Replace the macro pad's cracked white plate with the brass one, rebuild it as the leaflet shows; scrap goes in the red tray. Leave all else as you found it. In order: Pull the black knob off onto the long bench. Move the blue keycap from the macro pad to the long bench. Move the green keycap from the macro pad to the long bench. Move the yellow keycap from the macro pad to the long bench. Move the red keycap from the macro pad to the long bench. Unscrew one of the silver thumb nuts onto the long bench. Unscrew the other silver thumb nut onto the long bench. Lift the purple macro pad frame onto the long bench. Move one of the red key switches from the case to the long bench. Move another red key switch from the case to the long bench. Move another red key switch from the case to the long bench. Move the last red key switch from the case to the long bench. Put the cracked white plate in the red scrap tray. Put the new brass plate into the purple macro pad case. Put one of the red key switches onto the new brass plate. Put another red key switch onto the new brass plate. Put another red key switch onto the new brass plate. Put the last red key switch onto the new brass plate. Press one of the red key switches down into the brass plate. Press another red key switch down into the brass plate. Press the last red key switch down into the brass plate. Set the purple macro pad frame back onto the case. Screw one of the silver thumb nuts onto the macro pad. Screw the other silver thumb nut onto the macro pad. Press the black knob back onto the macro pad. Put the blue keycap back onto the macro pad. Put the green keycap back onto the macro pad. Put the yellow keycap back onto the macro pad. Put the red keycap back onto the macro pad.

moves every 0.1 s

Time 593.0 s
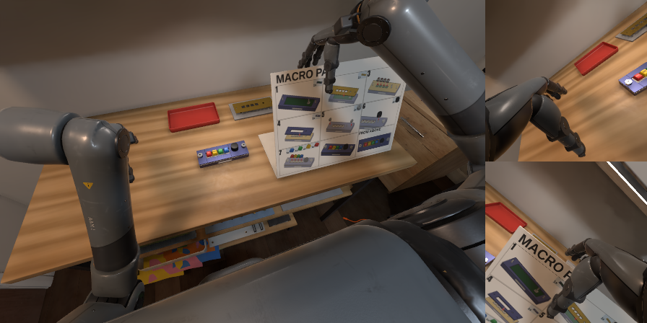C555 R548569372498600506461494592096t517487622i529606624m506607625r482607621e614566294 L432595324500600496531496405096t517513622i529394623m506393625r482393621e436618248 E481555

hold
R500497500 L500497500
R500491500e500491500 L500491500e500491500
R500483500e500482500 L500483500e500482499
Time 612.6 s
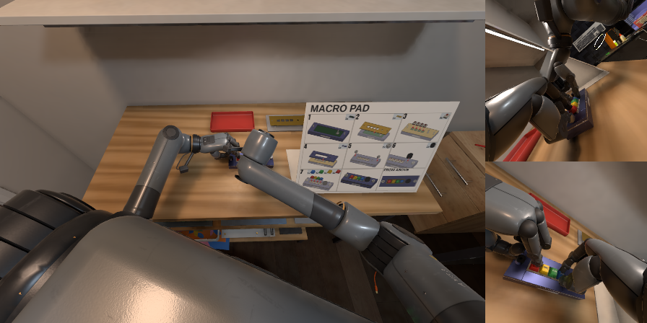C556 R513639356501600507515493599000t516537623i524555625m506544574r487540566e575602270 L494640354556582512419557489000t523456581i525441627m506456575r487459567e427619265 E522556

Rt503520493m500500497r500500497 L499508500
Rm500500497r500500497 Li499510497
R501502501m500500497r500500497 Li499511497
Rm500500497r500500497 Li499513496
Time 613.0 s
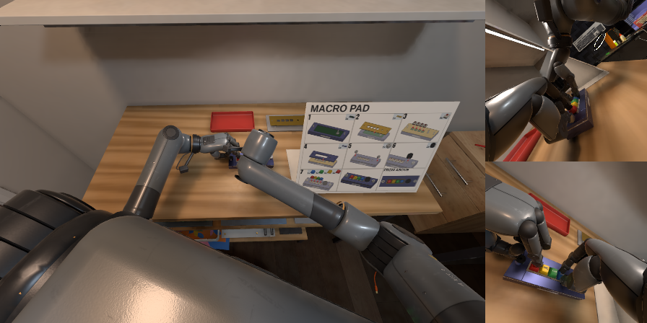C556 R513639356501600507515493599000t514538623i524554625m506544570r487540562e575602270 L494640354556582512419557489000t523456581i525441627m506456575r487459567e428619265 E522556

R501501501t505519493m500500497r500500497 Li499515496
Li499516495
R501500501m500500497r500501498 Li499517495
R500499501 Li498518494
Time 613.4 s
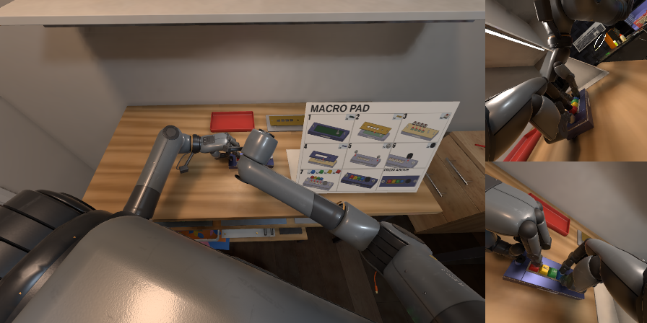C556 R513639356501600507515493599000t515539623i524554625m506544567r487541559e575602270 L494640354556582512419557489000t523456581i524442627m506456575r487459567e427619265 E522556

Li498519493
R500500501t505517494i499481491m500501498r500501499
R501502501 Li498519492
R501502501t504515493r500501499 Li498520491
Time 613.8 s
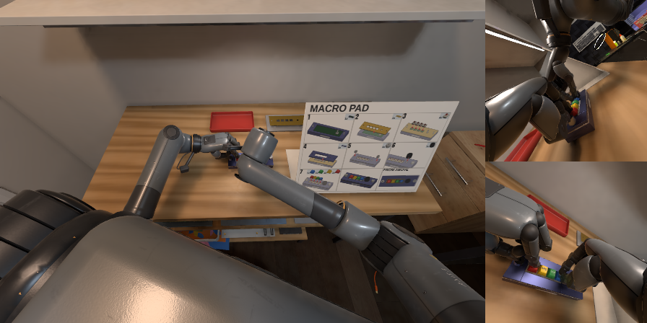C556 R513638356501600507515493599000t516542622i524552624m506545564r487542557e575602271 L494639354556582512419558489000t523456581i524448625m506456575r487459567e427619265 E522556

R500501501499500499500 Li498521491
L495510500
hold
Li498521490
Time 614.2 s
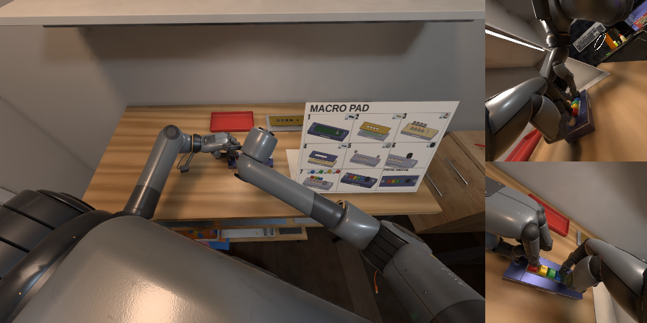C556 R513638356502600506515494599000t516542622i524552624m506545564r486542557e575602271 L494639354556582512419558489000t523456581i524449625m506456575r487459567e427619265 E522556

Li498521490
Li498522489
Li498523489
hold
hold
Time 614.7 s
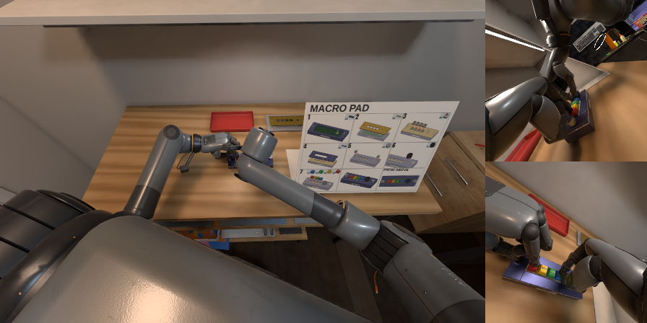C556 R513638356502600506515494599000t516542622i524551624m506545564r486542557e575602271 L494639354556582512419558489000t523456581i524449625m506456575r487459567e427619265 E522556

Li498525488
Rt503514495
Rt503512496i499487494m500500501r500500501 L496509500i498525487
R500500502t502504499i500495498m500499505r500499505 L496508500i498525487
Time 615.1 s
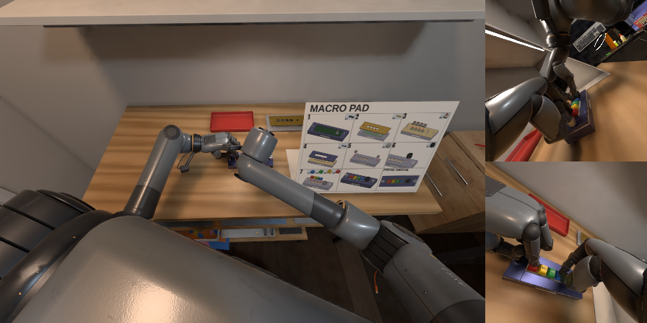C556 R513638356502600506515494599000t516543622i524551624m506545564r486542557e575602271 L495639354556582512419557489000t523456581i524451625m506456575r487459567e427619265 E522556

R500499502t501494501i500505500m500499508r500498508 L496505501i498525486
R500497501t501495502i500505501r500500507 L496501501i498525486
R499497501t501491501i501509501m500500506r500499505 L494497501i498525486
R499497500t500496501i500504501m500500504 L492495501i498522487
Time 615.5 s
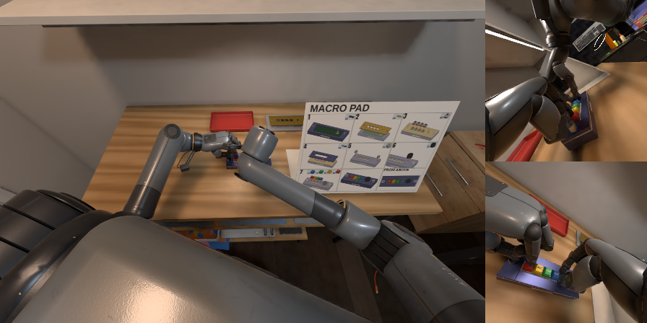C556 R513637355502600506515494599000t517538623i524555624m506544571r487541565e575602271 L495638354556582511418557488000t523456581i523458622m506456575r487459567e427619265 E522556

R500497500t499491500i501507500m500500503r500499502 L490493500i499519488
R501497500t498496500i500501500 L490492500
R501497500t498491500i501507500 L491493499i500505497
R500498500t499498500i500502500 L492494499i500495503
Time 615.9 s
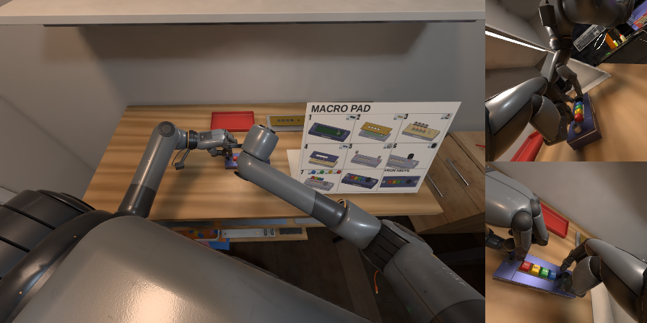C556 R514636355502600506515494599006t517530624i525561625m506544575r487540567e575601271 L491635354555583512418556488000t523459581i522465618m506456575r487459567e426618265 E522556

R500498500t500495500i501506500 L491495498i501493504
R500497500t500501500i500501500 L492496498
R499497500t500496500i500505500 L492496499i500496502
R499498500t500499500i500501500 L493496500i500497501
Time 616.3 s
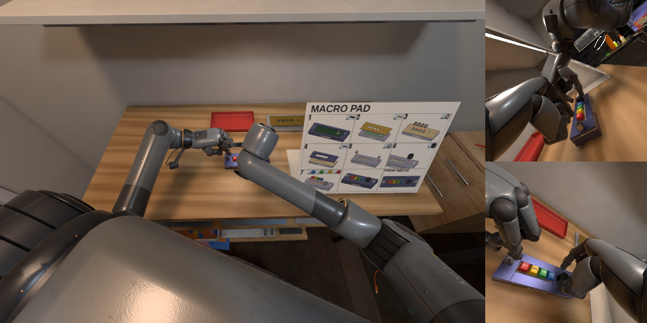C556 R514634355502600506515494599012t517527624i525566625m506544575r487540567e575601271 L488633353555583512418556488000t523457581i523455623m506456575r487459567e424618264 E522556

R500498500t500496500i500504500 L495497500
L497498500
hold
hold
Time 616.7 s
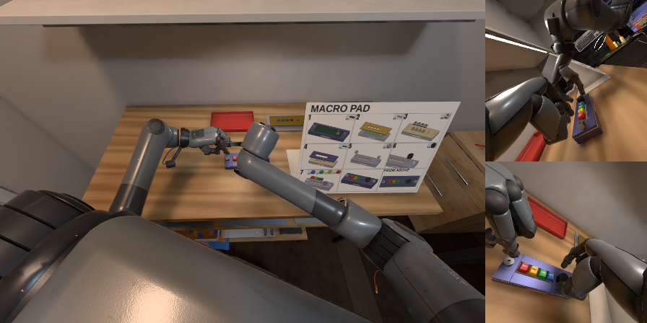C556 R514634355502600506515494599017t517523624i526570625m506544575r487540567e575601271 L486632353555583511418556488000t523457581i523454623m506456575r487459567e423617264 E522556

hold
Ri500501500
Rt500494501i501507502
Rt500483501i502519502
Rt500471500i503529500
Rt501470497i503528497
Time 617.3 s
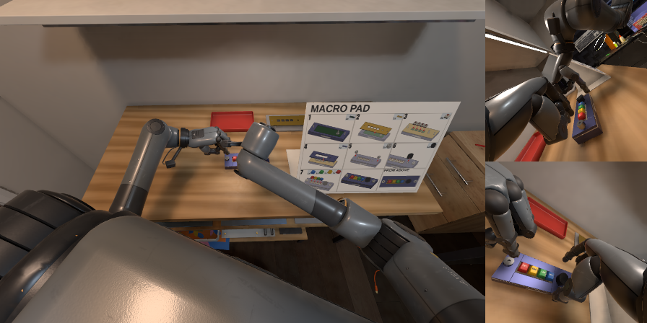C556 R514634355502600506515494599041t516508625i527588627m506544575r487540567e575601271 L486632353555583511418556488000t523457581i523454623m506456575r487459567e423617264 E522556

hold
hold
Rt500496499
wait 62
R499500500t500503501i500497501
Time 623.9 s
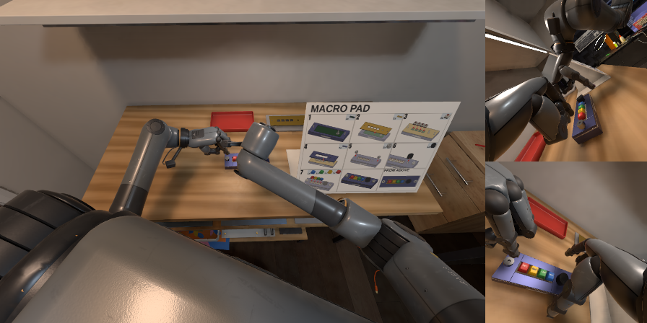C556 R514634355502600506515494599071t517487622i529605624m506544575r487540567e575601271 L486632353555583512418556488000t523457581i523454623m506456575r487459567e423618264 E522556

R498500500t499509502i499494501
R497500500i499492501
R496501499t500509501i499491500
R495501499500499500500i499490499
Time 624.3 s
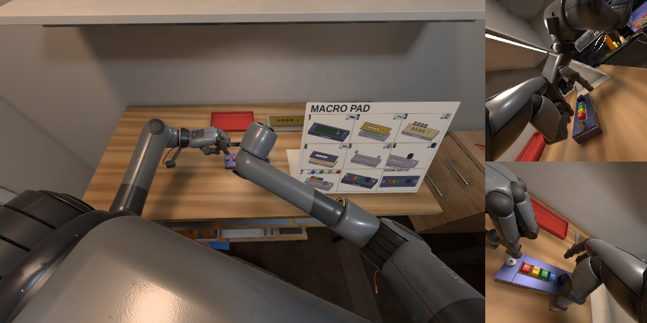C556 R513634355502600506515494599059t516495624i528598625m506544575r487540567e574601271 L486632353555583512418556488000t523457581i523454623m506456575r487459567e423618264 E522556

R495501499t500506500i499494500
R496501500t500508496i499493495
R496502500t500512489i499492490
R496502500t500512485i499488485
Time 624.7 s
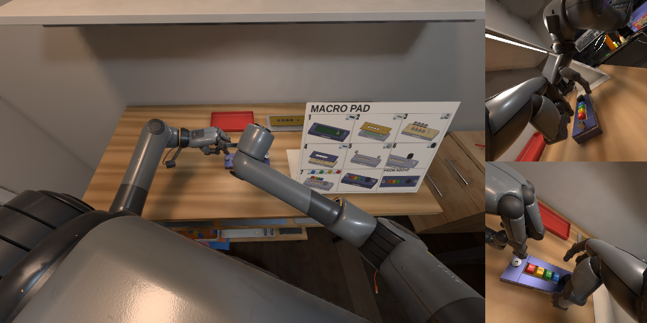C556 R510635355502600506514494599041t517507620i527585620m506544575r487540567e573601272 L486632353555583512418556488000t523457581i523454623m506456575r487459567e423618264 E522556

R497502500t500511487i499490488
R499502500500499500500t500510493i499490494
R500502500t500501500i500500499r500500499
R500502500t501504499i500496499m500500497r500500497
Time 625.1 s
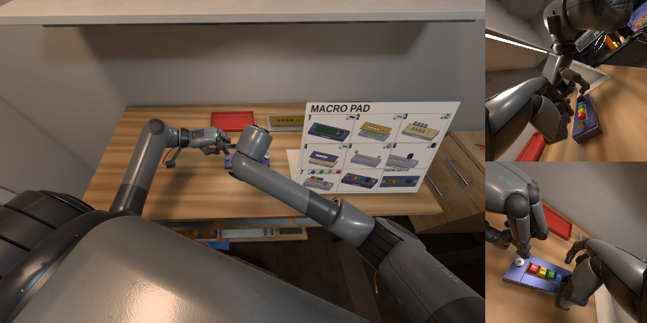C556 R510636355502600506513494599024t517518608i526573609m506544575r487540567e573601272 L486632353555583512418556488000t523457581i523454623m506456575r487459567e423618264 E522556

R500502500t500504499i499496500m500500501r500500499
Rm500500501r500500501
hold
Rt500499500i500499500r500500501
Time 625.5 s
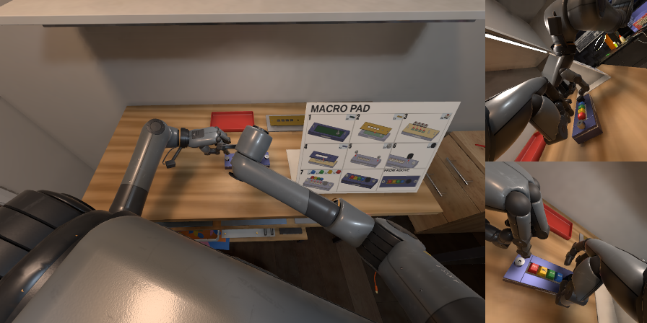C556 R510636355502600506513494599018t517522607i526570609m506544575r487540566e573601272 L486632353555583512418556488000t523457581i523454623m506456575r487459567e423618264 E522556

Rt500501500i500497499m500500497r500500498
Ri500499500m500500499r500499500
Rt500501500i500498500r500500499
Rt500501500i500501500m500500502r500500501
Rm500500501
hold
R500502500i500501500
R500504500
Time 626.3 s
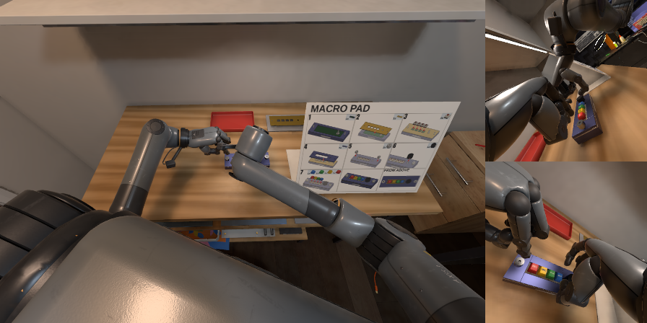C556 R510636355502600506513494599016t517524607i526569609m506544575r487540566e573601271 L486632353555583512418556488000t523457581i523454623m506456575r487459567e423618264 E522556

R500507500
R501509500
R501510500t500503499i500498499m500500499r500500499
R501510500t499500500i500500501m500500501r500500501e502500500
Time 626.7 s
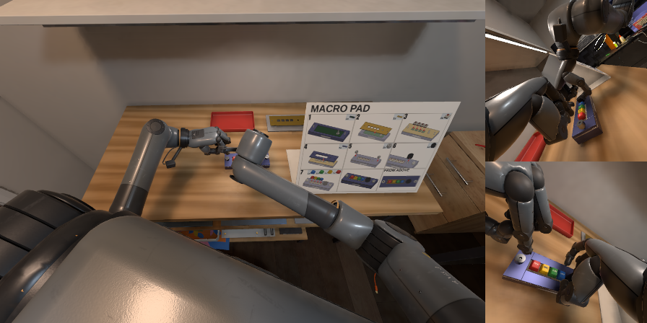C556 R510640355502600506513494599016t517524607i526569609m506544575r487540566e573602271 L486632353555583512418556488000t523457581i523454623m506456575r487459567e423618264 E522556

R500507500t500502500i500498500m500500499r500500499
R500504500t500499501i500500501m500500501r500500501
hold
hold
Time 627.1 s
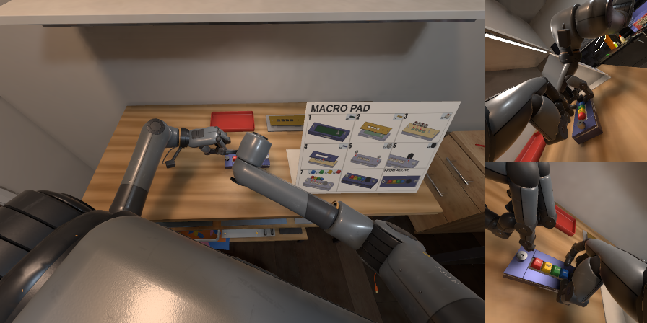C556 R510642355502600506513494599015t517524608i526568609m506544575r487540567e573602271 L486632353555583512418556488000t523457581i523454623m506456575r487459567e423618264 E522556

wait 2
R500501500
R500502500
hold
R501501500
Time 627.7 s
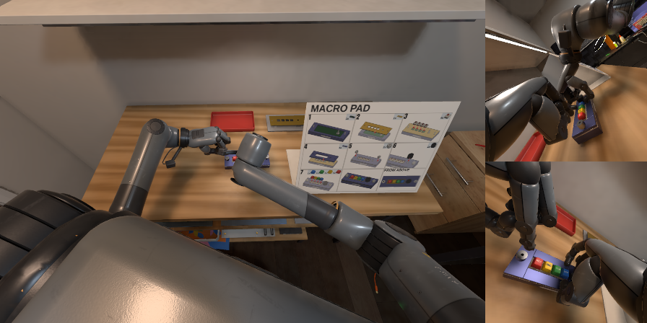C556 R510643355502600506513494599015t517524608i526568609m506544575r487540567e573602271 L486632353555583512418556488000t523457581i523454623m506456575r487459567e423617264 E522556

R501501500
hold
R500502500
hold
R500500500
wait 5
R501498499t500497500i500503500
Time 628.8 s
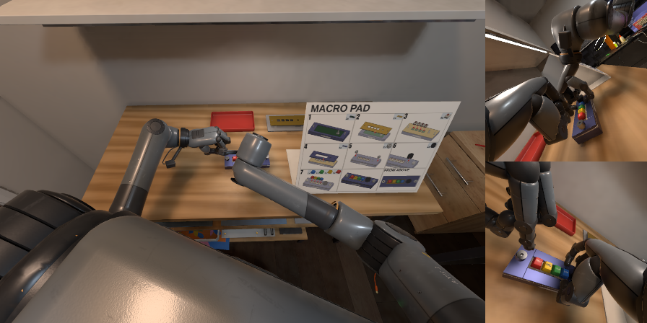C556 R510643355502600506513494599015t517524608i526568609m506544575r487540567e573602271 L486632353555583512418556488000t523457581i523454623m506456575r487459567e423618264 E522556

R502496499t500498500
R506496500t500497500i500504500
R510498501
R512499501
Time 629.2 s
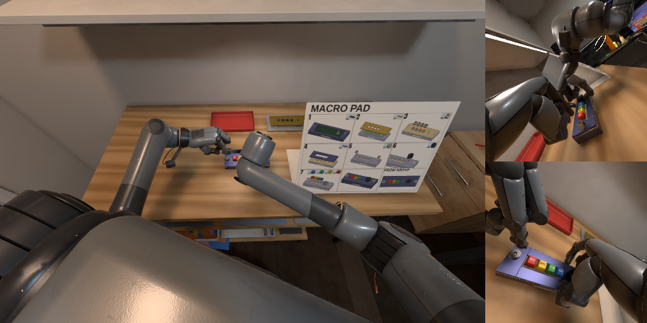C556 R513642356502600506513494599020t517521608i526572609m506544575r487540567e575602270 L486632353555583512418556488000t523457581i523454623m506456575r487459567e423617264 E522556

R511500500
R509501500
R507502500
R504502500
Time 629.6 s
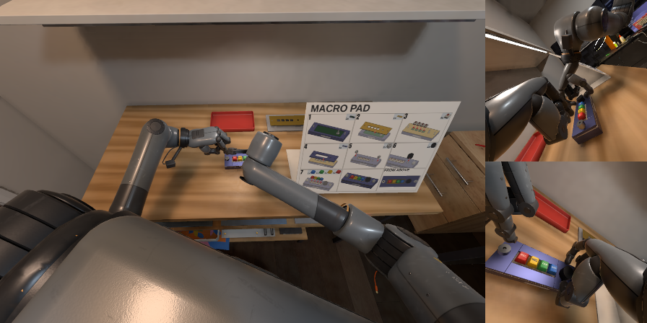C556 R517642356502600506513494599021t517521608i526572609m506544575r487540567e577602269 L486632353555583512418556488000t523457581i523454623m506456575r487459567e423617264 E522556

R503502500
hold
R500501500
hold
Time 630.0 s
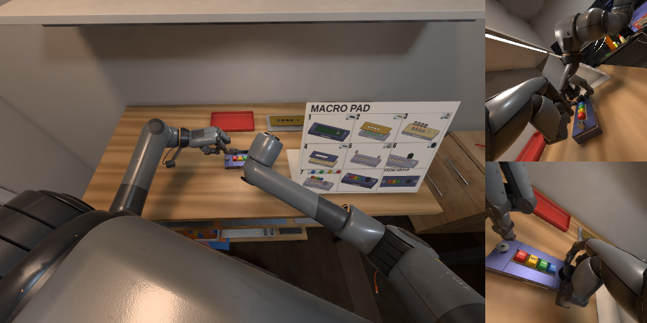C556 R517643356502600506513494599021t517521608i526572609m506544575r487540567e578602268 L486632353555583512418556488000t523457581i523454623m506456575r487459567e423617264 E522556

R500500500
Rt500503500i500497500
Rt500505500i499495500
Ri499495500
Ri499495500
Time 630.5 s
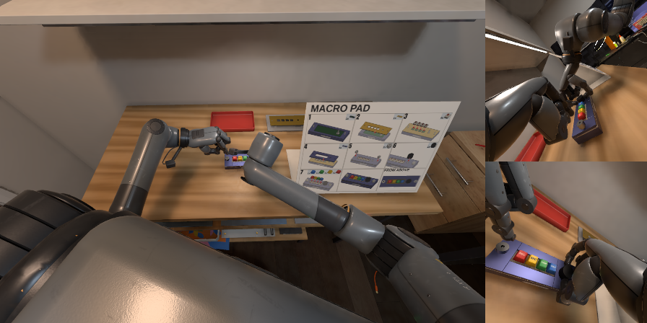C556 R517643356502600506513494599014t517525608i526568609m506544575r487540567e578602268 L486632353555583512418556488000t523457581i523454623m506456575r487459567e423617264 E522556

Ri499494500
Rt500501500
Rt500497499i499494499
Rt500500499i500498498m500500499r500500499
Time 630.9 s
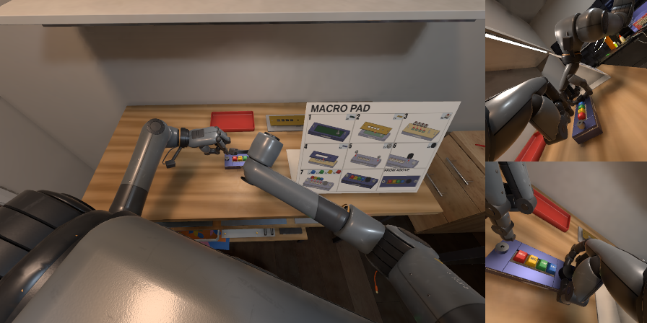C556 R517643356502600506513494599012t517525608i525563610m506544575r487540567e578602268 L486632353555583511418556488000t523457581i523454623m506456575r487459567e423617264 E522556

Rt501505498i500495497m500500497r500500497
Rt501509497i499493495
Ri499492496m500500497r500500497
Rt501508498i499490496m500500497r500500497
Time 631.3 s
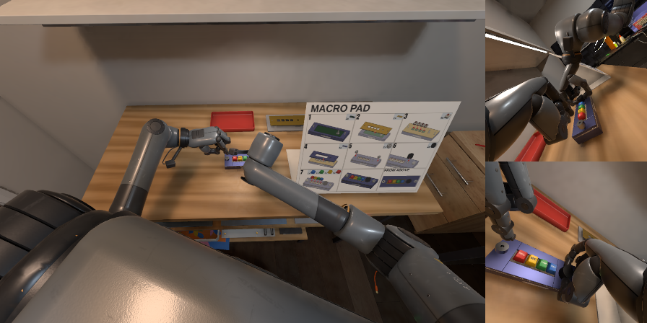C556 R517643356502600506513494599010t517527607i525563608m506544572r487540564e578602268 L486632353555583511418556488000t523457581i523454623m506456575r487459567e423617264 E522556

Rt501506499i499491497m500500497r500500497
Rt501503499i500494498m500500497r500500497
Rt501502499i500495498m500500497r500500497
Rm500500497
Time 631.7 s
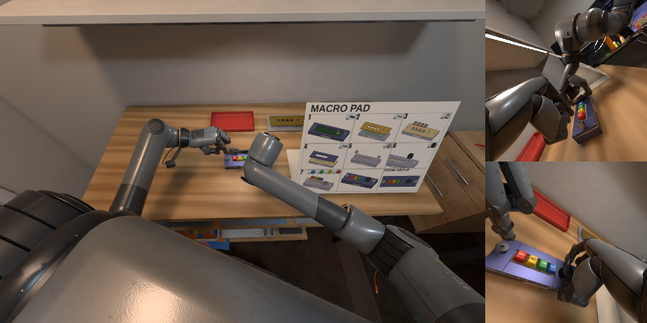C556 R517643356502600506513494599010t517527608i525563609m506544568r487540560e578602268 L486632353555583512418556488000t523457581i523454623m506456575r487459567e423617264 E522556

Rm500500497r500501498
Rm500500497
hold
Rm500501498r500501499
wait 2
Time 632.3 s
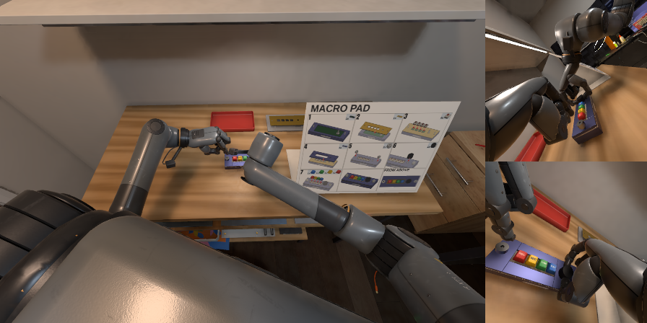C556 R517643356502600506513494599010t517527608i525563609m506545564r487542558e578602268 L486632353555583512418556488000t523457581i523454623m506456575r487459567e423617264 E522556

hold
R500499499
R500498499
R500497500
R500496500t500503498i499494497r500501499
R500495500t500504498i499493496
Rt500505498i499492496
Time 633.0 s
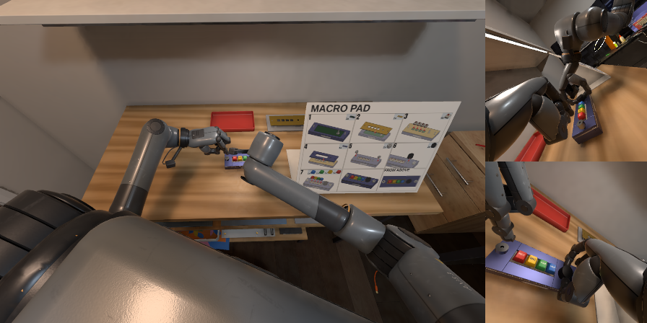C556 R517642355502600506513494599010t517527608i525563609m506545564r486543557e578602268 L486632353555583511418556488000t523457581i523454623m506456575r487459567e423617264 E522556

R500497500t501506497i499491495
Rt501507497
Rt501508497i499490495
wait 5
L503499501
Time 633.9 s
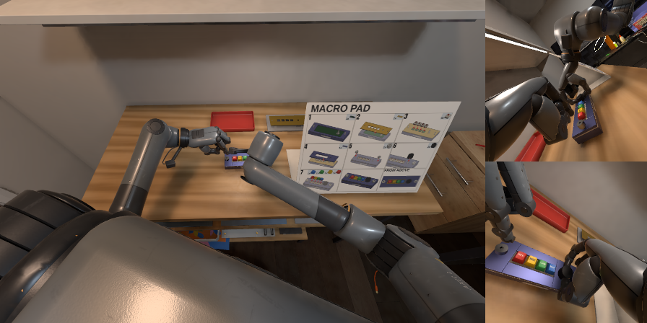C556 R517642356502600506513494599010t517527608i525562609m506545564r486543557e578602268 L486632353555583511418556488000t523457581i523454623m506456575r487459567e423617264 E522556

L506499502
L510499504
R500499499 L513500504
R500500499 L515500504500501502500
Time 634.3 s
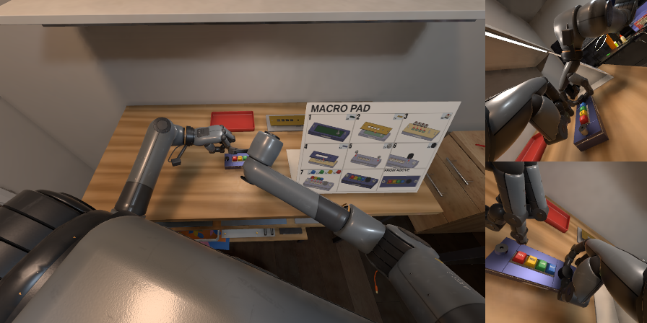C556 R517642355502600506513494599010t517527608i525562609m506545564r486543557e578602268 L491632355555583511418556488000t523457581i523454623m506456575r487459567e424618266 E522556

L515500504499501504500
L516500504499501507500
R500499500 L515500504499502509500
L515500504499503510500
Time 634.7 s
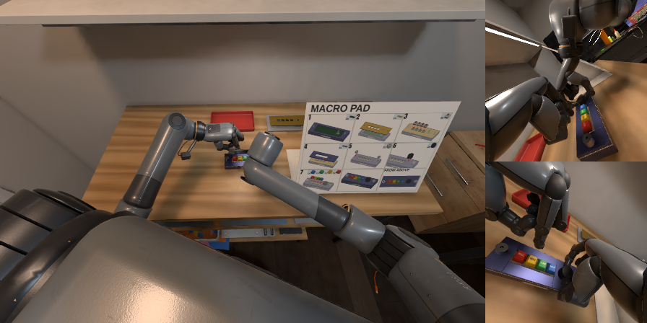C556 R517642356502600506513494599010t517527608i525562609m506545564r486543557e578602268 L497632357546589508412546490000t523457581i523454623m506456575r487459567e425618272 E522556

R500499499 L514503504499502510500
R500500499 L512507503499501507500
L509510502499501505500
L505510500
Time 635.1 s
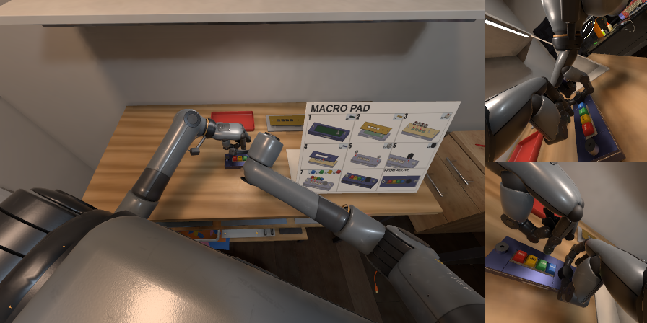C556 R517642355502600506513494599010t517527608i525562609m506545564r486543557e578602268 L501635358537593506408538491000t523457581i523454623m506456575r487459567e426617278 E522556

R499499500 L501509500
L500507499
R499500500 L500505499
hold
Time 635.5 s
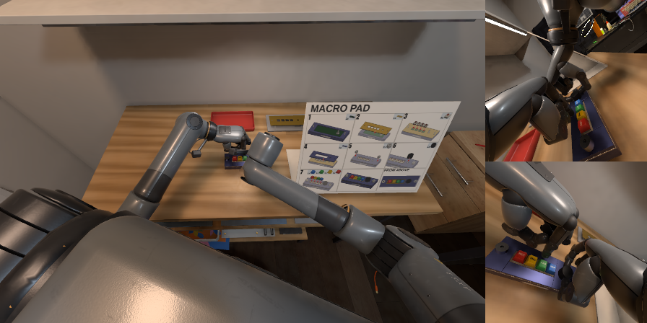C556 R517643356502600506513494599010t516527608i525562609m506545564r486543557e577603268 L502639358537593506408537491000t523457581i523454623m506456575r487459567e426617278 E522556

hold
hold
L499501500
L499504500
L500506500
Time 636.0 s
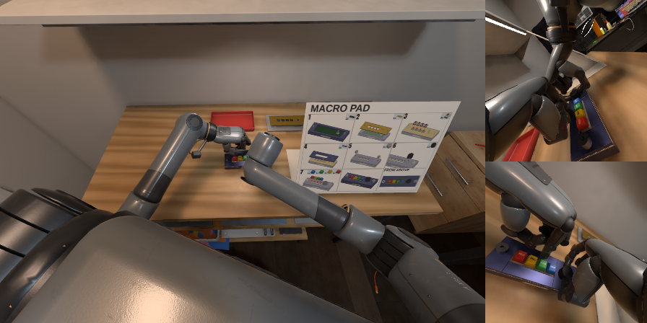C556 R517643356502600506513494599010t516528608i525562609m506545564r486543557e577603268 L501639358537593506408537491000t523457581i523454623m506456575r487459567e426617277 E522556

L500507500
Rt502509497i499491497m500500499 L501508500
hold
Li500499500
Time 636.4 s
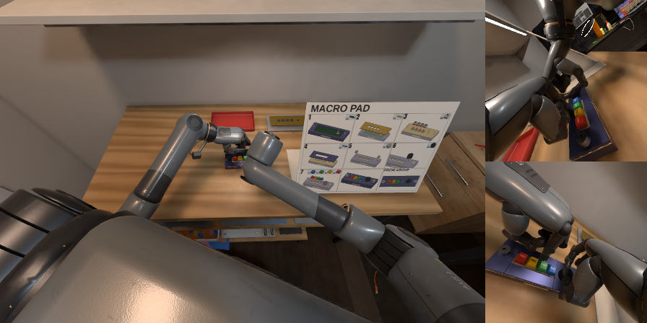C556 R517641356502600507513493599006t516529607i525558607m506545563r486543557e578602269 L502640358537593506408538491000t523457581i523453624m506456575r487459567e426617278 E522556

L501507500t500499500
Rt502508497i499492497 Li500498501
Li500499501
Rt502508498
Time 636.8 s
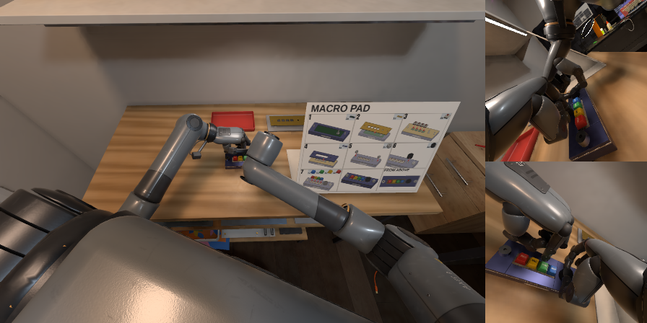C556 R517641356502600507513493599004t517531606i525558608m506545563r486543557e578602269 L502640358538592506408538491000t523456581i524452624m506456575r487459567e427617278 E522556

L501506501
hold
L500507501
Rt501508498i499491497 L501508500i500502499
L501508500
Li500501500
Ri499491496 Li500498501
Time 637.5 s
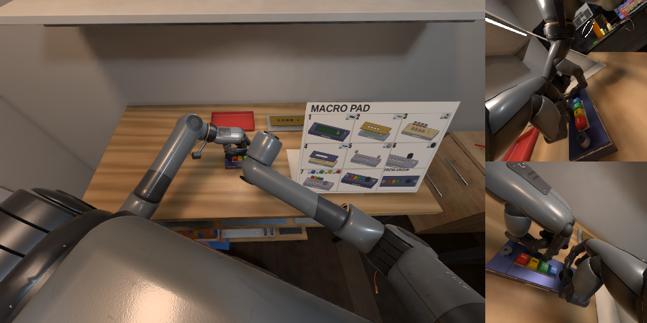C556 R516641356501600507513493599004t517531607i525557608m506545563r486543557e578602269 L502640358538592506408538491000t523456581i523454623m506456575r487459567e427617278 E522556

Rt502509497 Li500498501
Rt502511496i499489495 Li500501500
R505504500t502512496i499489495 Li500501500
R505503501
R505502501i499489494
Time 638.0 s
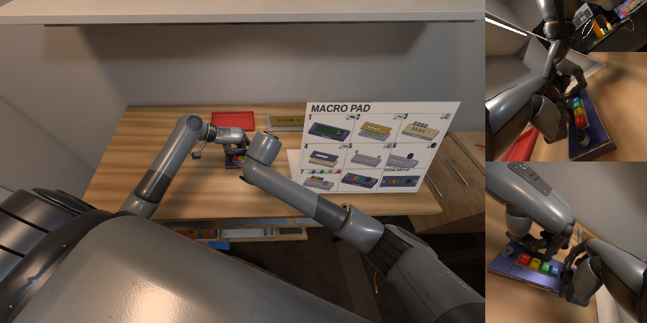C556 R516641356501600507513493599002t517532607i525556608m506545563r486543557e577602269 L502640358538592506408538491000t523456581i524452624m506456575r487459567e427617278 E522556

R506501501500501500500t502512495
R506500502t502512495i499491495
R506498502i499492496 Li500502499
R504496502t501509497i499493496
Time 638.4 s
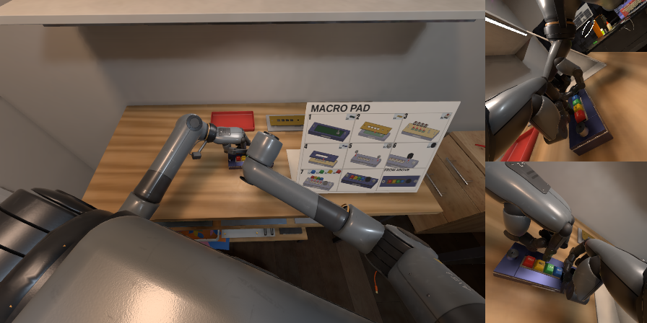C556 R516641356502600507513493599000t516539605i524549605m506545563r486543557e577602268 L502640358538592506408538491000t523456581i524451624m506456575r487459567e427617277 E522556

Ri499493497
R502500501t503506499 Li500501500
Rt504506498i499493497
R501501501t506506499 Li500499500
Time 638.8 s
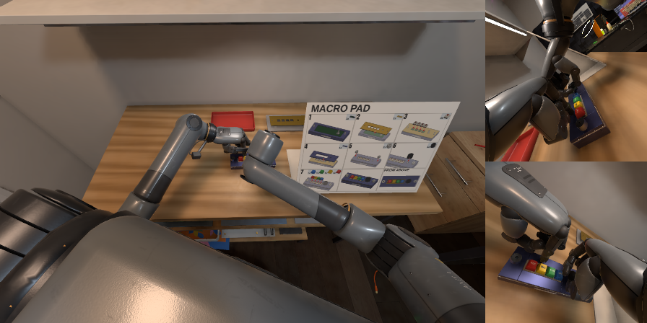C556 R517640356502600507514493599000t511545602i524544604m506545563r486543557e578602269 L502640358538592506408538491000t523457581i524452624m506456575r487459567e427617278 E522556

Rt507500503i500502502m500500502r500499501 Li500501500
R499501501t507495505i500507505m500499504r500499503
Rt507493506i501509506m500499507r500498506
Rt507494504m500499507r500498506 Li500502499
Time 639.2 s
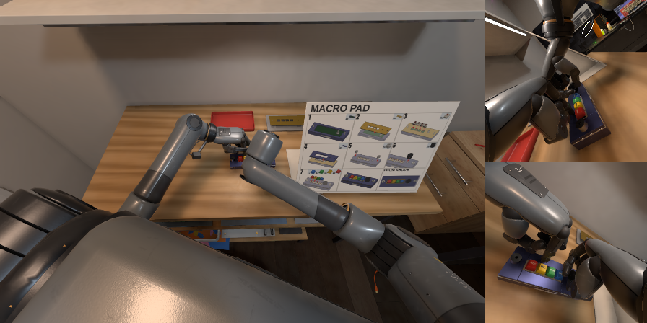C556 R516640356502600507514493599000t510546604i524544606m506544566r487542559e577602269 L502640358538592506408538491000t523456581i524451624m506456575r487459567e427617278 E522556

Rt508496503m500500506r500499506
Ri500503501m500500504 Li500502499
Rt506506498i500495496 L500507501i500501500
Rt505512494i499489492m500500498r500500497 Li500502499
